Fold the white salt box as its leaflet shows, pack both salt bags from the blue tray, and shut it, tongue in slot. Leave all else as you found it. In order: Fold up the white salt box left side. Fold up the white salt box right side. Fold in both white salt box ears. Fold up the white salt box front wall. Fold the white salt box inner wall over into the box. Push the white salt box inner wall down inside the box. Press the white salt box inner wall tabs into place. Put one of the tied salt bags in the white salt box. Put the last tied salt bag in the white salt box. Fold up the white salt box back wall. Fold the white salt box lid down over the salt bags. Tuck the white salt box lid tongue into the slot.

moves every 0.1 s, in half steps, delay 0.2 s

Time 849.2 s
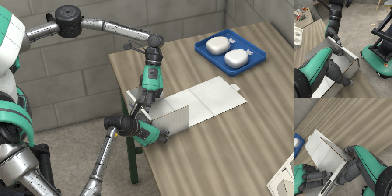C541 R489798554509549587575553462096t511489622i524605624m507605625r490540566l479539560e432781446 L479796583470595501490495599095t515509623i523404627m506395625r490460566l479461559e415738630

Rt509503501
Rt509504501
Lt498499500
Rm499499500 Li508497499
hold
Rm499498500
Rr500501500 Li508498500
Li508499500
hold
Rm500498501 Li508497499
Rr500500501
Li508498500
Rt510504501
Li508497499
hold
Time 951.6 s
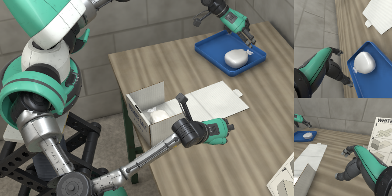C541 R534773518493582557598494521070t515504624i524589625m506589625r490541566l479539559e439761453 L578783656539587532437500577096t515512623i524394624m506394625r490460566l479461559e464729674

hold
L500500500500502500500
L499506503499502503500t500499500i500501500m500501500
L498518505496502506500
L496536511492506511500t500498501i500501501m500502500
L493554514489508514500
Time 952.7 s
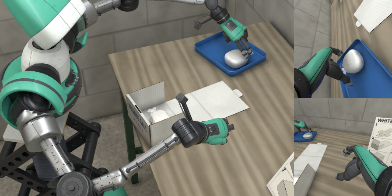C541 R534773518493582557598494521070t515504624i524589625m506589625r490541566l479539559e439761453 L576798659530593521442500582096t515510624i524396625m506396625r490460566l479461559e467738670

L498530496
L499526498
L498518501
L498510501
Li500502501
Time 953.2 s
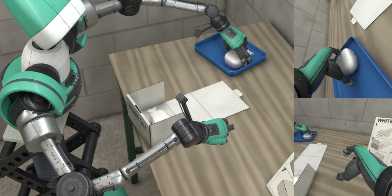C541 R534773518493582557598494521070t515504624i524589625m506589625r490541566l479539559e439761453 L576807658530593520442501581096t515510624i524395624m506396625r490460566l479461559e469742668

hold
L498502501501502502500i500503501
Li500504501
hold
L500502500i501503501
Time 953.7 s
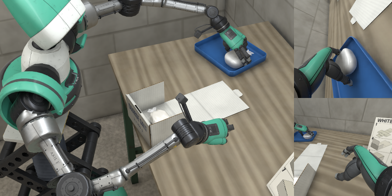C541 R534773518493582557598494521070t515504624i524589625m506589625r490541566l479539559e439761453 L576807658530593520443501582096t515510624i523395624m506396625r490460566l479461559e469742668

L503502496i501503501
L506500490
L512500483
L517500476
L520500473i501501500m500497500
L521500474m500496500
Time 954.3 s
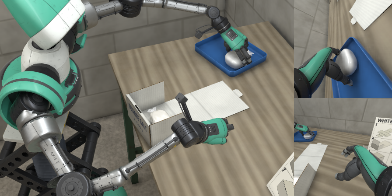C541 R534773518493582557598494521070t515504624i524589625m506589625r490541566l479539559e439761453 L577807656529593520443500582096t515510624i523398625m506398626r490460566l479461559e471743666

L519498475i501502501
L514498478i500503501
L510500484i500505501m499497499
L507500492m499496499
Li500503501
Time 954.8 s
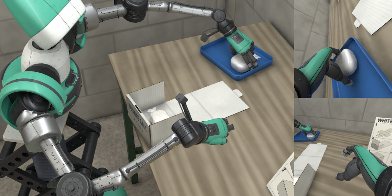C541 R534773518493582557598494521070t515504624i524589625m506589625r490541566l479539559e439761453 L582807650529594520443500582096t515510624i524398626m507397626r490460566l479461559e475744659

Li500503501m500495499
hold
Li499504501
hold
Lt500493501i500504500m500503500
Li500501499m500504500
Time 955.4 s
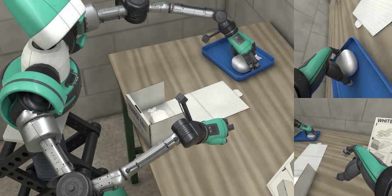C541 R534773518493582557598494521070t515504624i524589625m506589625r490541566l479539559e439761453 L583807649529593520443500582096t515510624i523402626m506397626r490460566l479461559e476744657

Lm500504500
Lt500498500i500500499m500504500
Lt500497501i500501500m500501500
L499500498t500490501i500505501m500504500r500499498l500500498
Lt501483501i500508501m500507500r500500497l501500497
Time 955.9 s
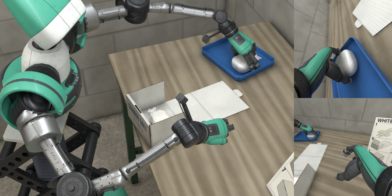C541 R534773518493582557598494521070t515504624i524589625m506589625r490541566l479539559e439761453 L583807648529593520443500582086t515503625i523403625m506402626r490460566l479461559e476744657

L499500498t501484501i500508501m500507500r500500497
Lt501486500i500508501m500506500r500500497l501499497
Li500508500r500500497
Lt501489499i500508500m500505499r500500497l500500498
L497500499t501489499i500508500m500506499r500500497l500500498
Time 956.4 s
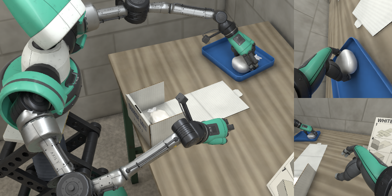C541 R534773518493582557598494521070t515504624i524589625m506589625r490541566l479539559e439761453 L583807648529593520443500582070t515493626i524407626m506408626r490460562l479460556e476744657

Lt501488499i500509500m500506500l500500498
Lt501487499i500510500m500507500r500499497l500499498
Lt501487499i499511500m500508500l500499498
Lt501486498i499511499m500508499
L500496500t500486498i499511499m500508499r500499499l500499499
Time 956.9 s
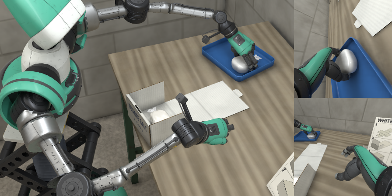C541 R534773518493582557598494521070t515504624i524589625m506589625r490541566l479539559e439761453 L583808648529593520443500582062t515489625i524412626m506412625r490459558l479460552e476744658

L500490500t500485498i500511499m500508499
L500478500t500485498i500511500m500508499r499499499
L497462499t501485498i500511500m500508499r499499499
L495446498t501485498i499511500m500508499
L494430501t501485498r500499499e491458518
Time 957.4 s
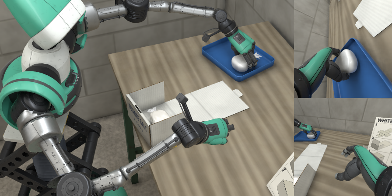C541 R534773518493582557598494521070t515504624i524589625m506589625r490541566l479539559e439761453 L583805648529593521443500582054t515486624i524417625m507417625r490458556l478458551e475743658

L496426500t501484498i499510499m499507499
L496440500m499507499
L496462500i500510499
L498480501t501484498i500510499m500507499
hold
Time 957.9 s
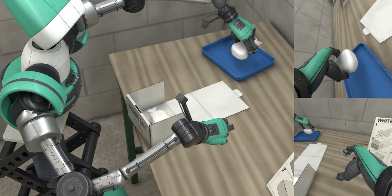C541 R534773518493582557598494521070t515504624i524589625m506589625r490541566l479539559e439761453 L582789648529593521443500582049t515484624i523419625m506420625r490457556l478458551e473735662

Li499510499
Lt501484497i499511499m500507499
L496496497500498500500
L489484490500496500500
L480468481500492500500m499507499
